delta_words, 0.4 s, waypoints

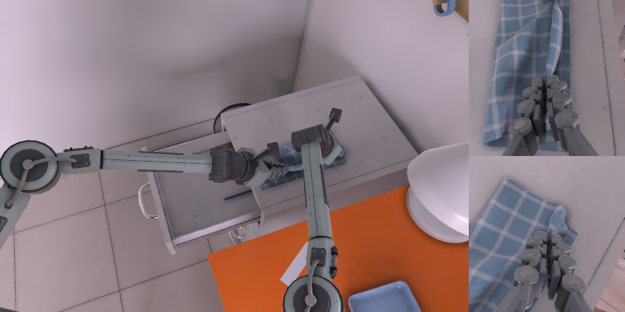R 253 807 517, 42 82 38, 68 0 -74, 2. L 112 807 465, 61 71 36, 51 -1 -86, 2. Camera 962, -1 85 53, 100 1 0

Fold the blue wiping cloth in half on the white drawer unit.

R left 11 down 13 near 3 tipnear 1 tipleft 1 close 2 L left 11 down 13 near 6 tipaway 0 close 2
